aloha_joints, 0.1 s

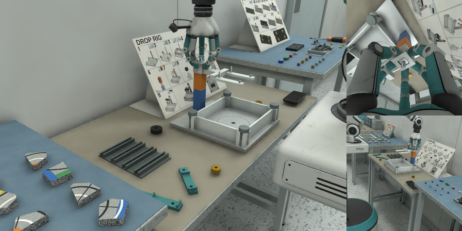R joints 22 28 93 0 60 68, 583 -209 199, -2 1 -100, -1 -100 -1, 35, tips 0 -28 147, 26 -9 147, 12 21 146, -13 21 145, -24 -8 147. Torso joints 626. Base. Camera 36 642 471, 56 -71 -42, -79 -62 0
[0.385, 0.490, 1.620, 0.008, 1.050, 1.195, 0.22, 0.000, -0.028, 0.147, 0.026, -0.009, 0.147, 0.012, 0.021, 0.146, -0.013, 0.021, 0.145, -0.024, -0.008, 0.147, 0.626, 0.000, 0.000, 0.000]

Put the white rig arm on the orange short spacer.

[0.385, 0.493, 1.621, 0.008, 1.050, 1.194, 0.22, 0.000, -0.028, 0.146, 0.024, -0.008, 0.146, 0.013, 0.020, 0.146, -0.014, 0.020, 0.145, -0.023, -0.008, 0.146, 0.625, 0.000, 0.000, 0.000]
